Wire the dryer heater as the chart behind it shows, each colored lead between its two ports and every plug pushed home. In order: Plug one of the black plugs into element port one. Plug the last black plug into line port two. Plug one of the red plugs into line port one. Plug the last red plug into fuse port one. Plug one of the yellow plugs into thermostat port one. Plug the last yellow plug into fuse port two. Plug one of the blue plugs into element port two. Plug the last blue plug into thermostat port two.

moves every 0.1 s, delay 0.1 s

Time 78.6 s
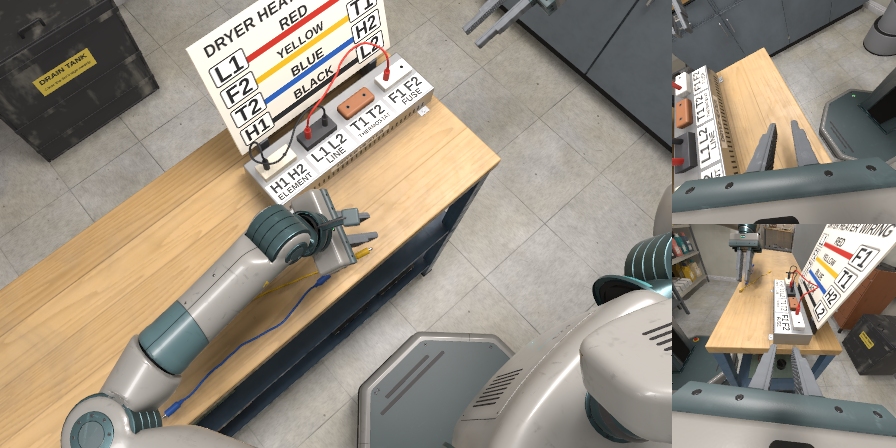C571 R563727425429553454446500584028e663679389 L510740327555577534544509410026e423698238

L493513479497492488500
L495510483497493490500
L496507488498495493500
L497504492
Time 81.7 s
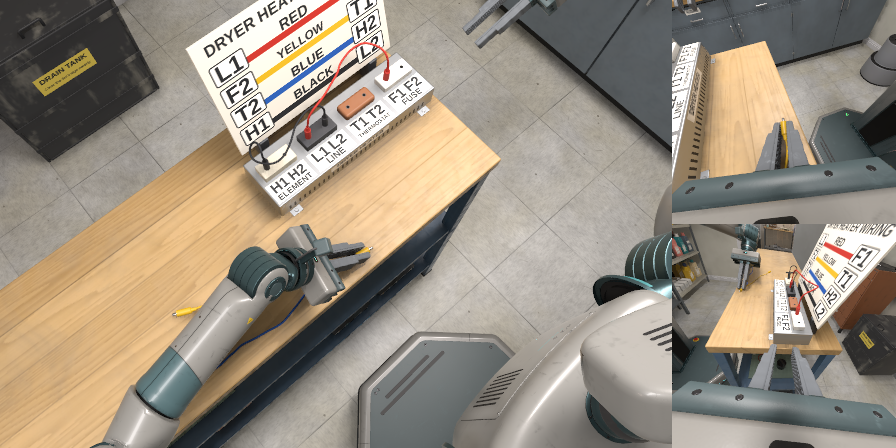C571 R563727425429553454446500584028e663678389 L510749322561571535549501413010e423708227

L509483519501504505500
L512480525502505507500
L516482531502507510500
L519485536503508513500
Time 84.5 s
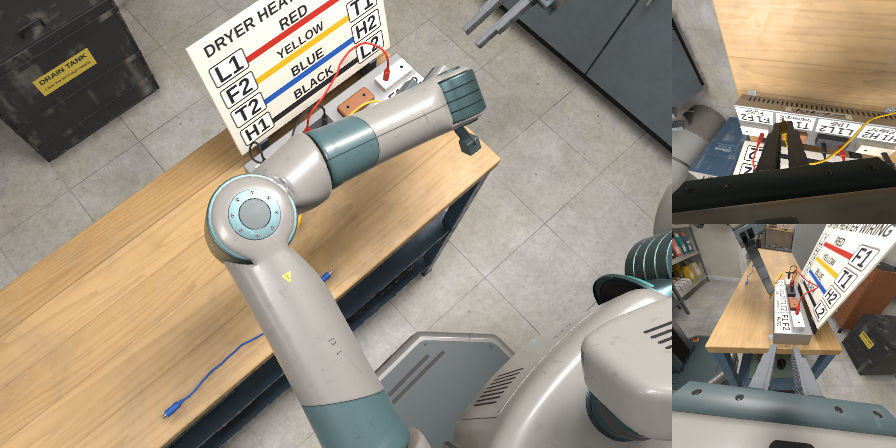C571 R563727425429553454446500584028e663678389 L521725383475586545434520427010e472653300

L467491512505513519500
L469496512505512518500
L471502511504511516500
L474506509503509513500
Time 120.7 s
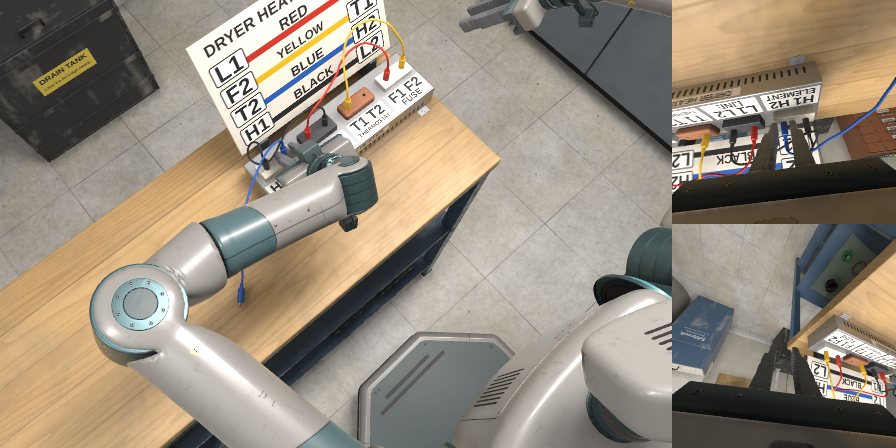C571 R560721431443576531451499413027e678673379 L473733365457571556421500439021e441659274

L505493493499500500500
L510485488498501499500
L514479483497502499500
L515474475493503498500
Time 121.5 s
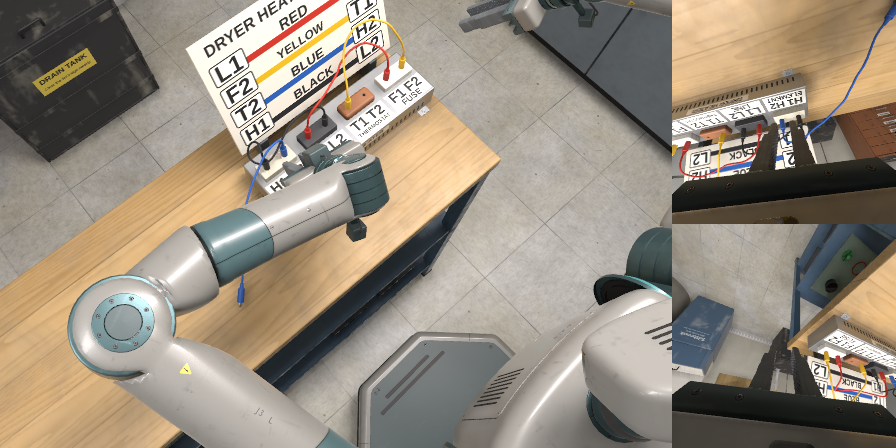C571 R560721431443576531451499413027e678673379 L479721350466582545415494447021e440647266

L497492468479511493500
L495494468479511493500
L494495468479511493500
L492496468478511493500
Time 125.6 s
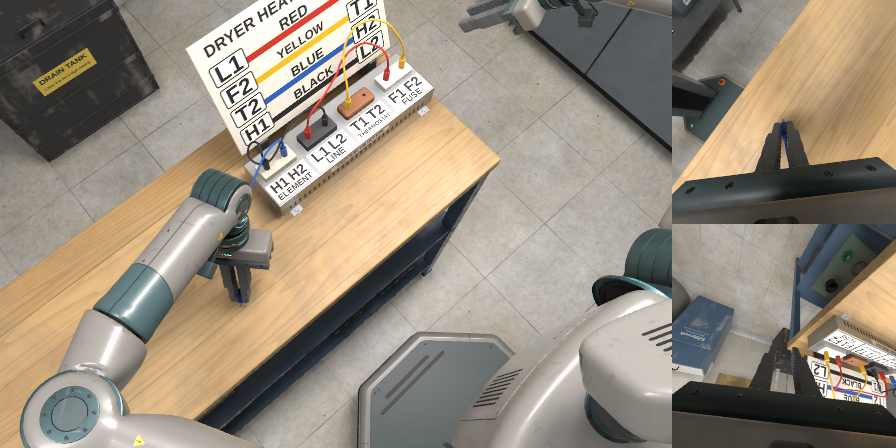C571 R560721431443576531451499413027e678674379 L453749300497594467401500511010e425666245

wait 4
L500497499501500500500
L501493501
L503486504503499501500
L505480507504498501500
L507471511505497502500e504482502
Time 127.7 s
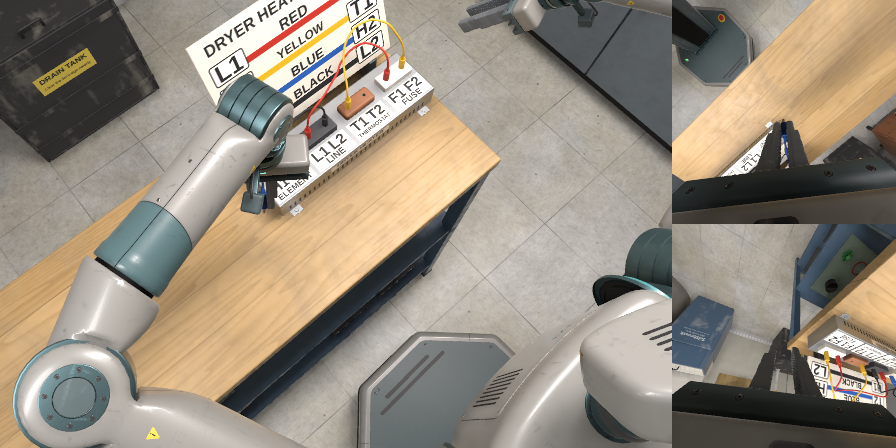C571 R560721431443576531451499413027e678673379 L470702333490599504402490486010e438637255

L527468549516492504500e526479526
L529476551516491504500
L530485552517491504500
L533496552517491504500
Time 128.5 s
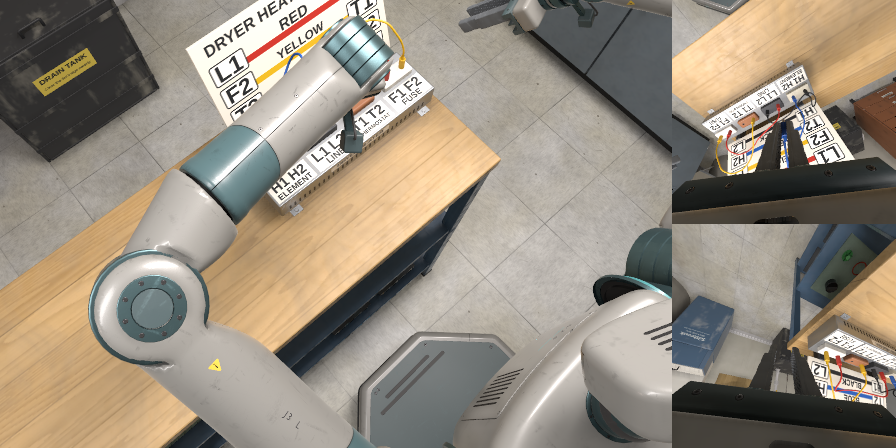C571 R560721431443576531451499413027e677673379 L490694367477591534408491463010e457630276

L534522549515492503500
L532528547515492504500
L531533544515493504500
L528539539515493504500
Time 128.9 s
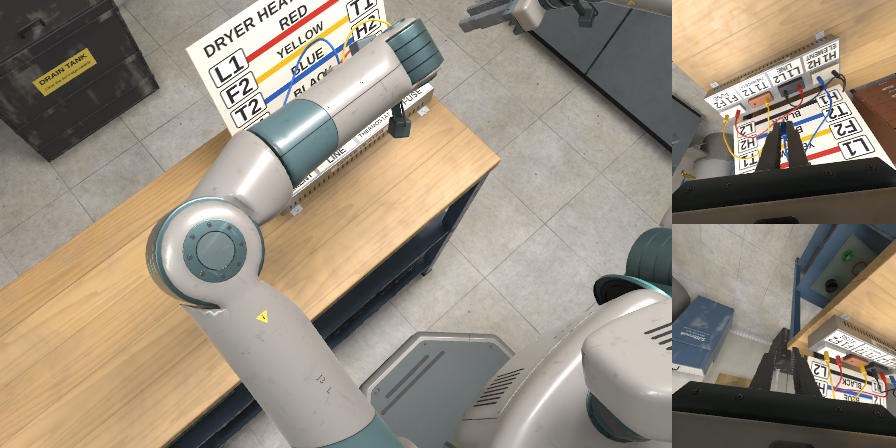C571 R560721431443576531451499413027e677673379 L501702383469584545412494453010e469634289

L524544532514493503500
L518546524512494503500
L512545517509495502500
L507539512507497502500
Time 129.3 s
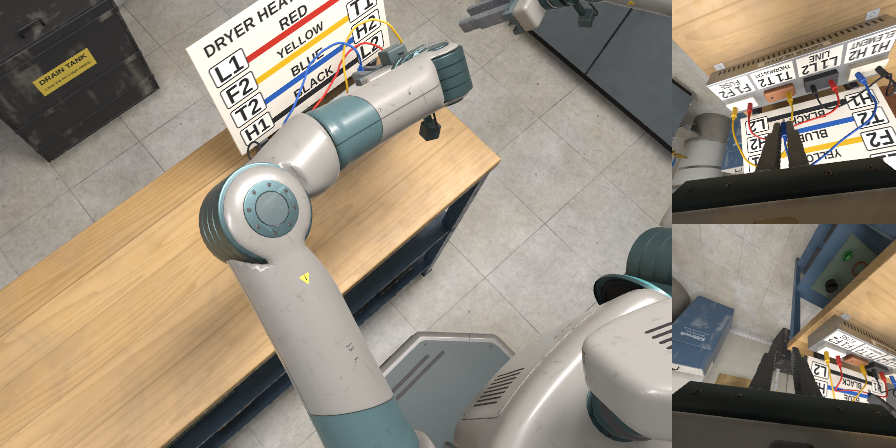C571 R560721431443576531451499413027e677673379 L510718395462574555417498445010e478643300

L505532508505498501500
L503523504504499501500
L502514502
hold
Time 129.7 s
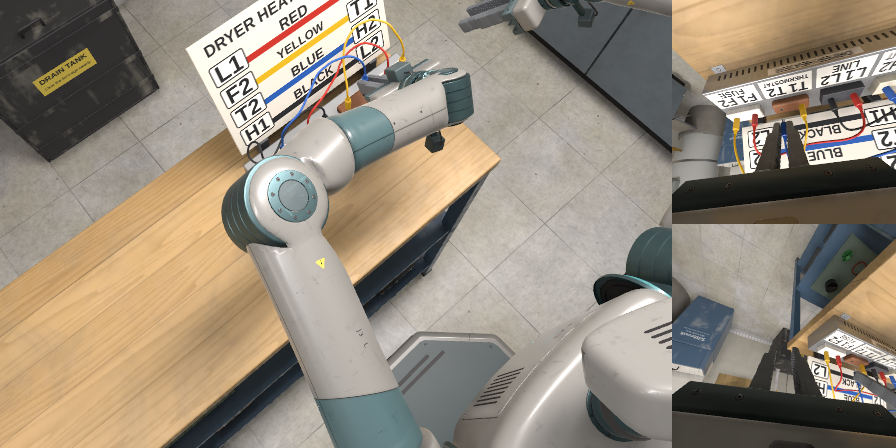C571 R560721431443576531451499413027e677673379 L511726397460571558418500443010e480649303

L500502499
hold
hold
hold
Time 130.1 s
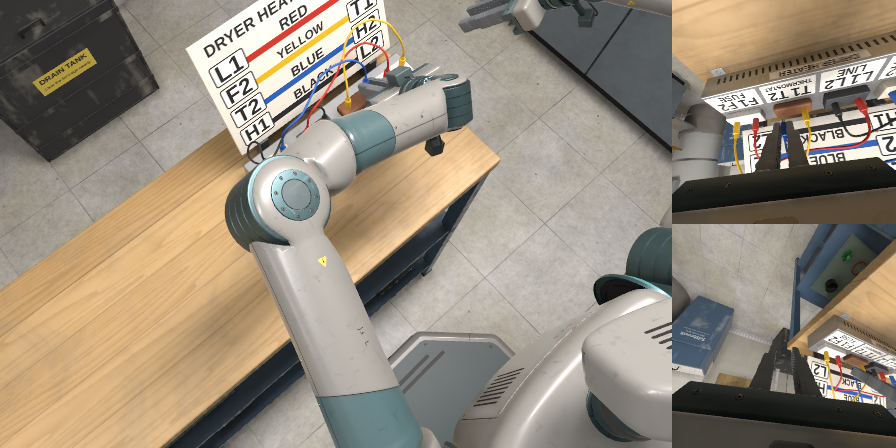C571 R560721431443576531451499413027e677673379 L511728398460571558418500443010e480649304

L499500498
L499501498
L499503498501499501500
L499504498
L500504497501500501500
L500504497501500501500
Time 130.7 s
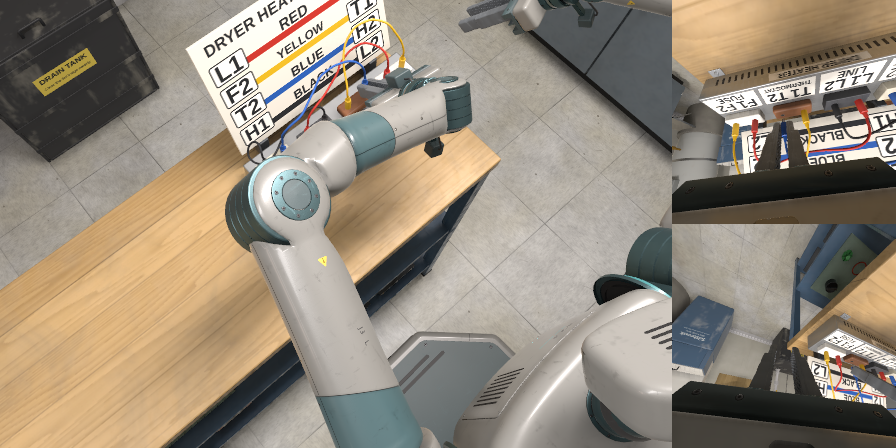C571 R560721431443576531451499413027e677673379 L511729397459570558418500442010e480650304

hold
hold
hold
hold
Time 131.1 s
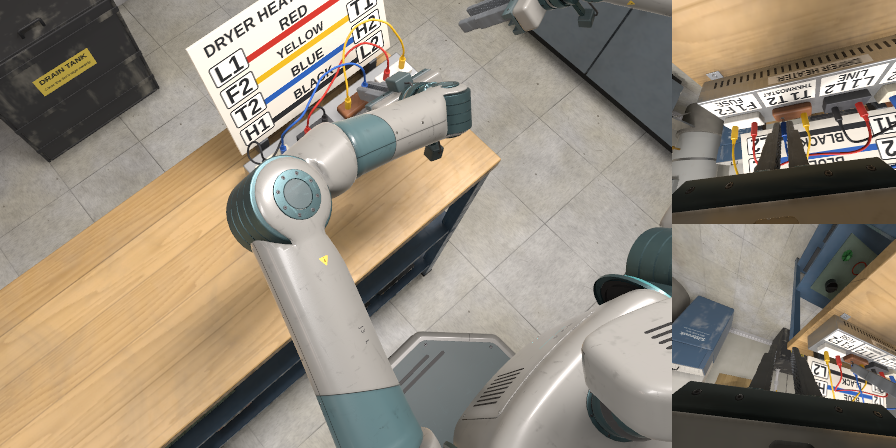C571 R560721431443576531451499413027e677673379 L511730397458570559418500442010e480651304

hold
L500499499
L501500500
L501501500
L501502499
L500503499
L500503499
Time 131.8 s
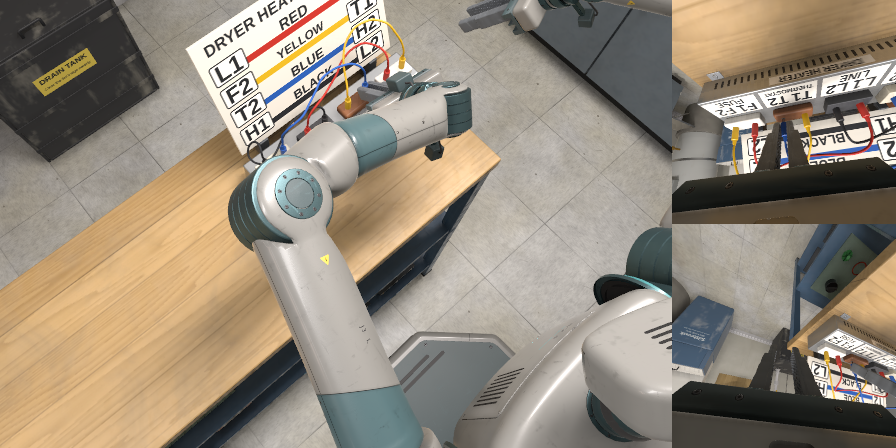C571 R560721431443576531451499413027e677673379 L511731397458569559418500442010e481651304

hold
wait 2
L500502499
L500503499
L500505499
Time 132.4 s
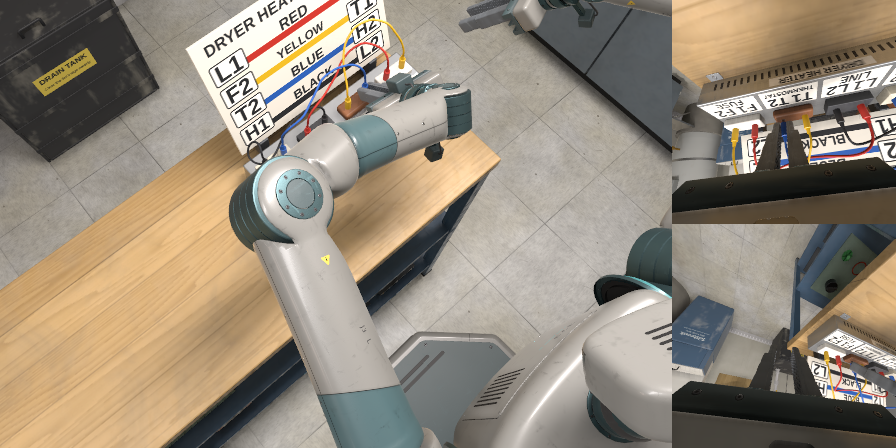C571 R560721431443576531451499413027e677673379 L511731397458569559418500442010e481652305

L500507499
L500508499
L500509499
L500510499
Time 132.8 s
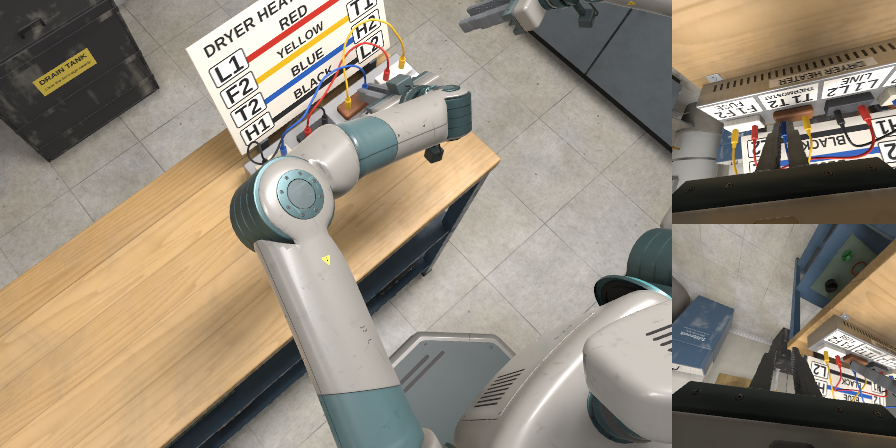C571 R560721431443576531451499413027e677673379 L511732397458569559418500442010e481653305

L500510499
L500509499
L500510499
hold
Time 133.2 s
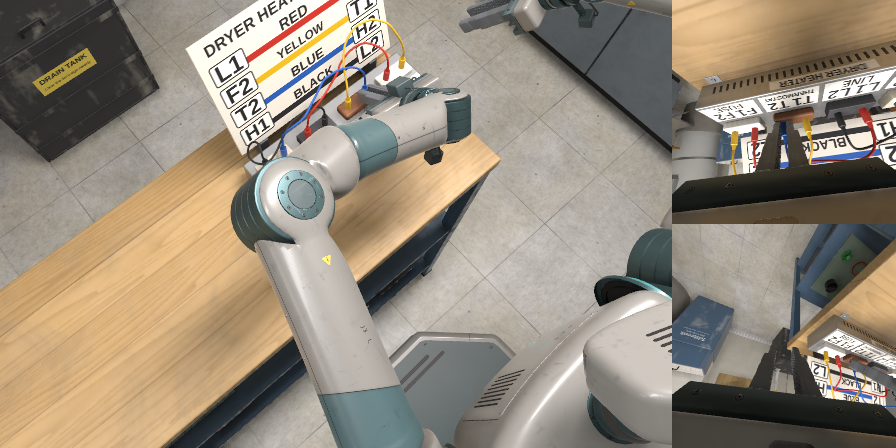C571 R560721431443576531451499413027e677673379 L511733397458568560418500442010e481653305

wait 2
L500508499
L500506499
L500503499
L500500498
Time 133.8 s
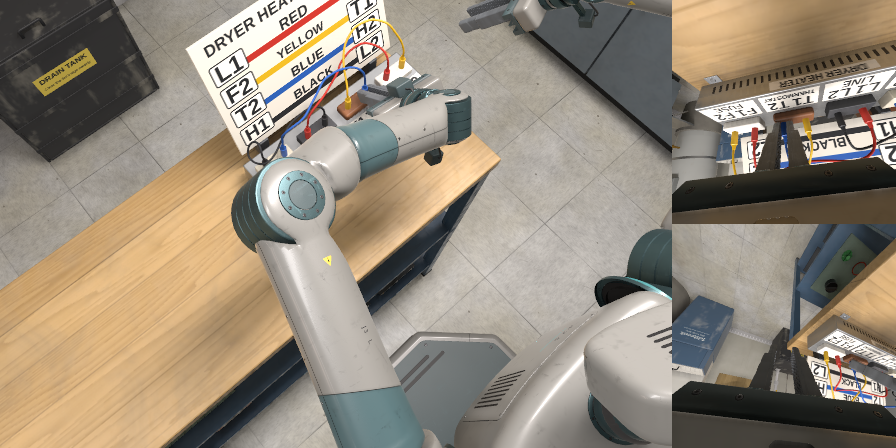C571 R560721431443576531451499413027e677673379 L511733397458568560418500442010e481653305

L500498498
L500497498
L500496498
hold
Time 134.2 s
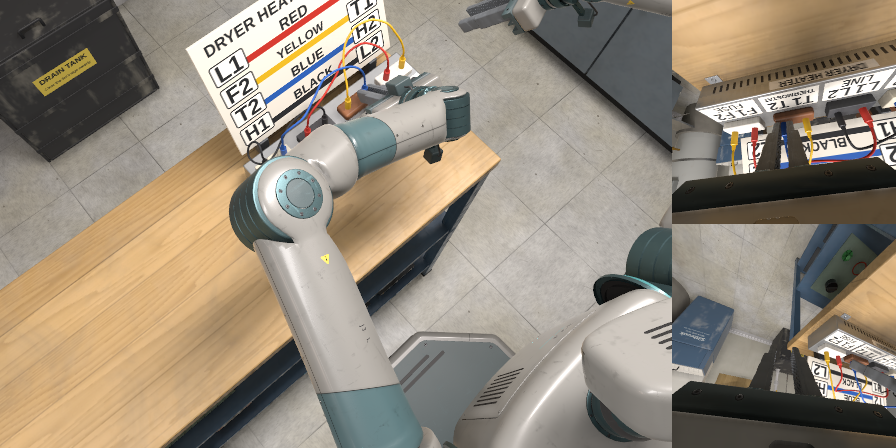C571 R560722431443576531451499413027e677673379 L511733398458569559418500443010e481653305

hold
L500498498501500500514
L500499498
hold
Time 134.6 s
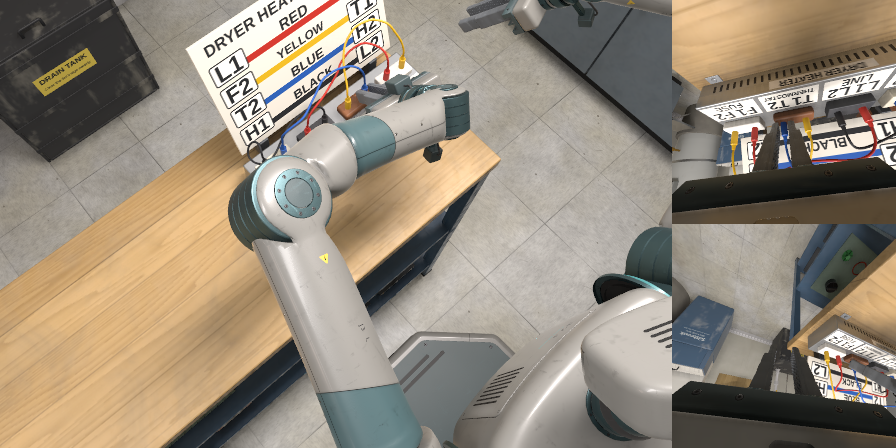C571 R560721431443576531451499413027e677673379 L511732397459569559418500443024e480652305

R500499499500500499519
R500499499 L502499498
R501498498500500500523 L504496496
R501497497 L507490493
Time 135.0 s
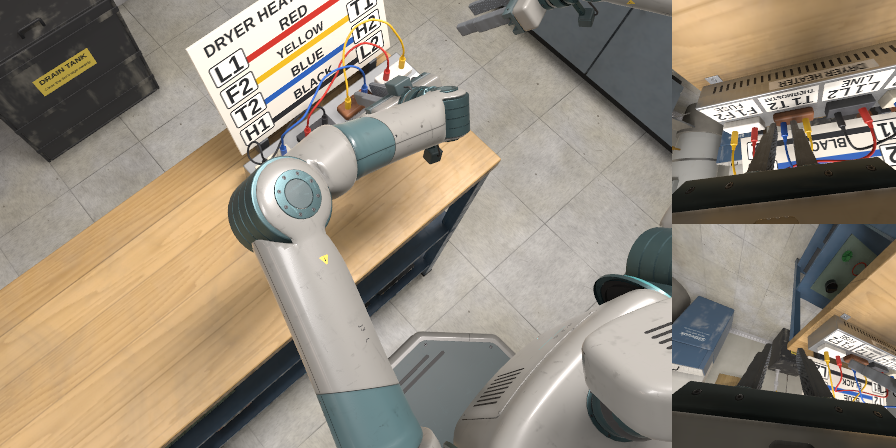C571 R560721431444577531451500413060e677673379 L511733397459569559418500443024e481652305

R502496496501500500519 L509485489
R502496496 L511481485
R503495496500500500518 L511479481
R503494496500500500500 L511479478
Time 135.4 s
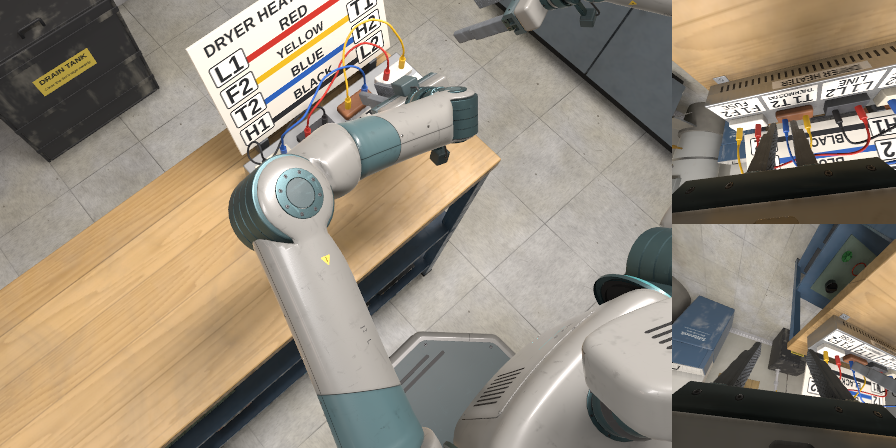C571 R561720430444577531451500413101e678674379 L514727393459569559418500443024e481648303

R503493497500500500519 L511480477500500500504
R503494497 L508482475
R503494497500500500508 L505484473499500500522
R504494497 L502485472
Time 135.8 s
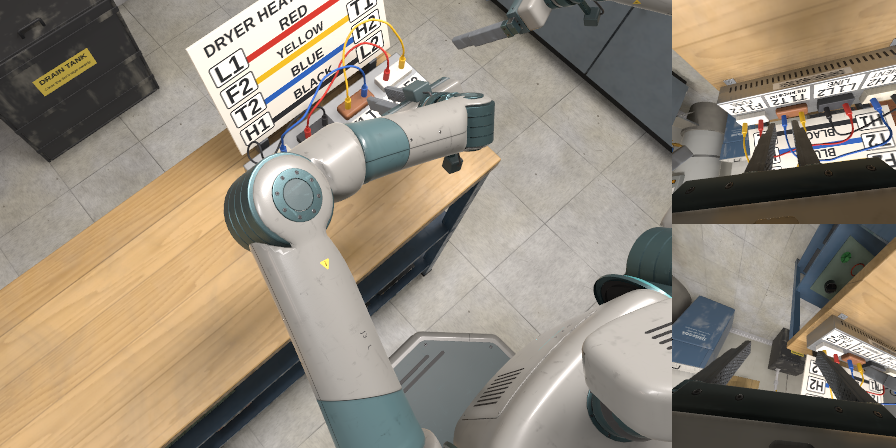C571 R562719430444577531451500413128e679674378 L517722386459569559418500443051e480642301

R504494497 L500486471500500500526
R504494497 L497488469
R503494497 L494489469500499500525
R503494496 L493491470
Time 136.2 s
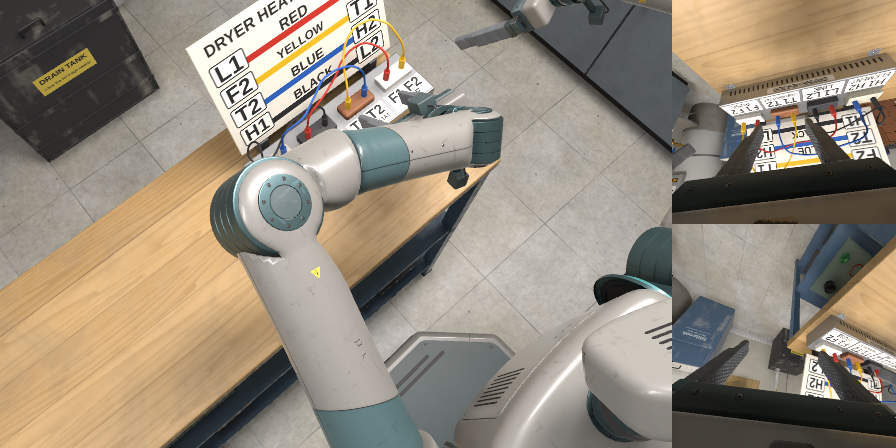C571 R563717429444577531451500413128e680674378 L517718376459569559418500443102e477638297

R503494496 L492493473499500500525
L493496479
R502496497 L495498486500500500500
L497499492
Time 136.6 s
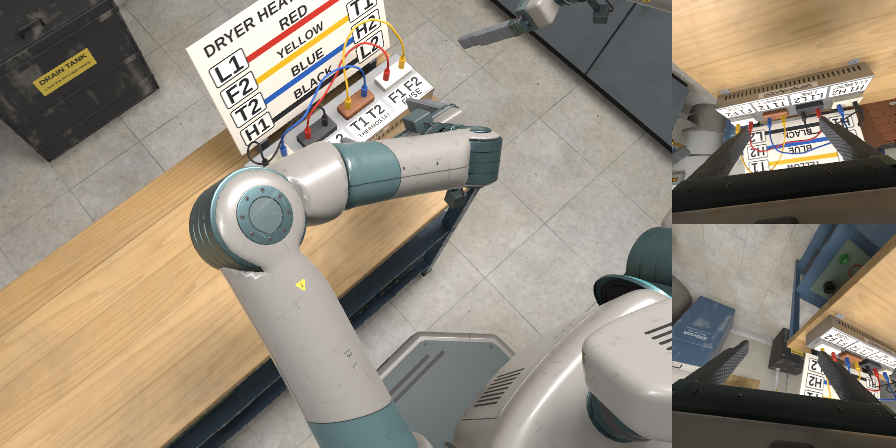C571 R564716429444577531452500413128e680675377 L515716369459570559418500443127e473635293

L499499496
hold
hold
hold
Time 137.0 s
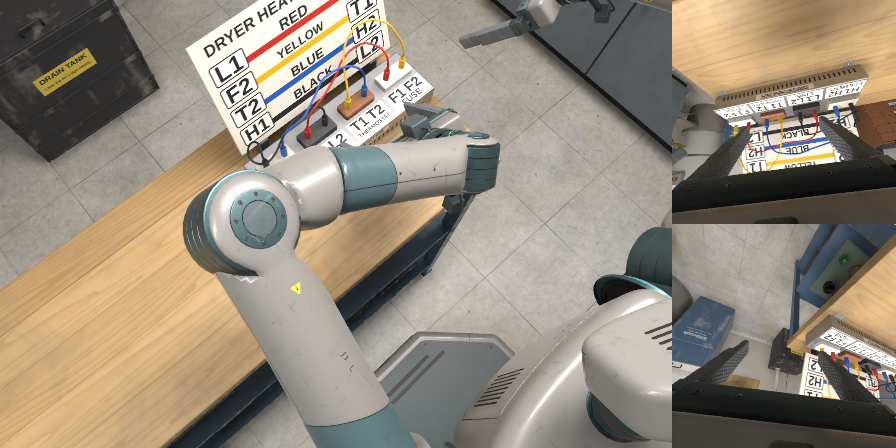C571 R564716429444577531452500413128e681675377 L514716368459569559418500443127e473635293

hold
hold
hold
hold
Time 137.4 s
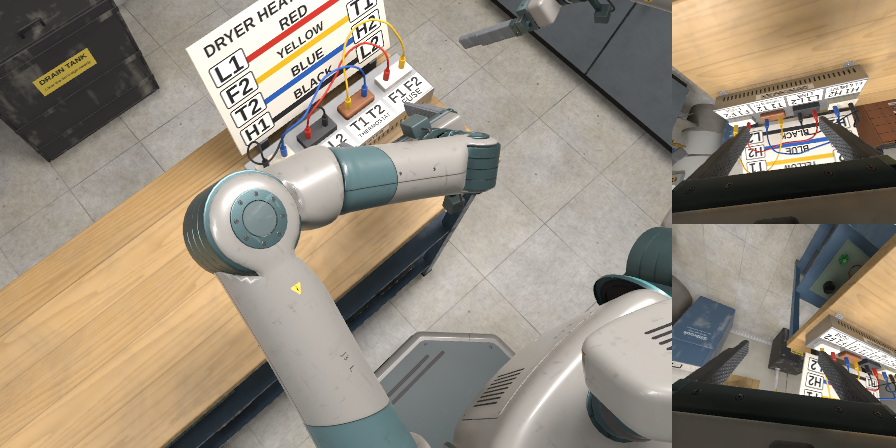C571 R564716429444577531452500413128e681675377 L514716368459569559418500443127e473635293

hold
hold
hold
hold
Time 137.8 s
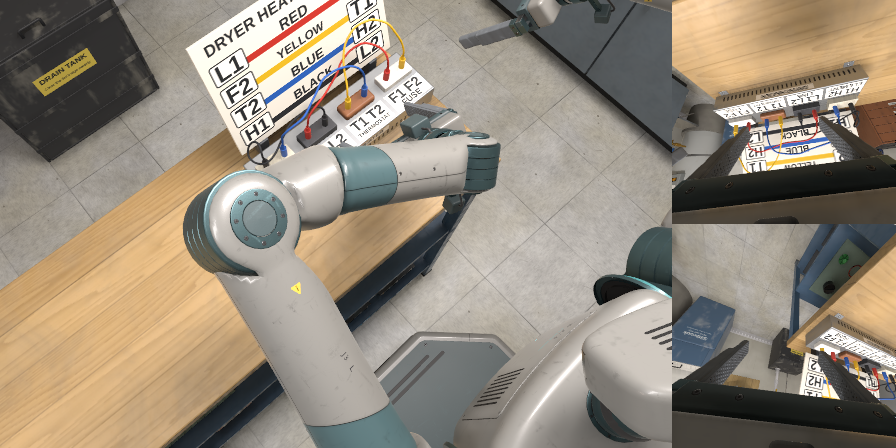C571 R564716429444577531452500413128e681675377 L514716368459569559418500443127e473635293

done
